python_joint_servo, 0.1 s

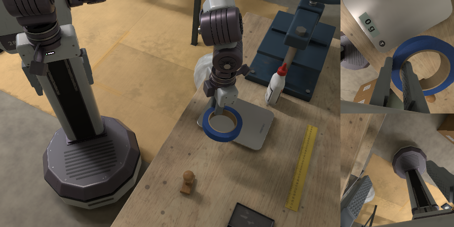R joints 137 -9 -100 77 -84 49 174, 438 86 323, 0 0 -100, 0 -100 0, 104. L joints 128 60 -134 90 -79 18 25, 478 469 122, 0 0 -100, 100 0 0, 18. Torso joints 744. Camera 966 178 854, -57 17 -80, 29 96 0
right.servo_j([2.393, -0.165, -1.752, 1.336, -1.469, 0.853, 3.040])
right.gripper.move(0.104)
left.servo_j([2.235, 1.040, -2.341, 1.565, -1.387, 0.318, 0.431])
left.gripper.move(0.018)
torso.move(0.744)

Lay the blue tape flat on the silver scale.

right.servo_j([2.393, -0.165, -1.753, 1.335, -1.469, 0.853, 3.039])
left.servo_j([2.264, 1.120, -2.374, 1.529, -1.414, 0.286, 0.318])
left.gripper.move(0.000)
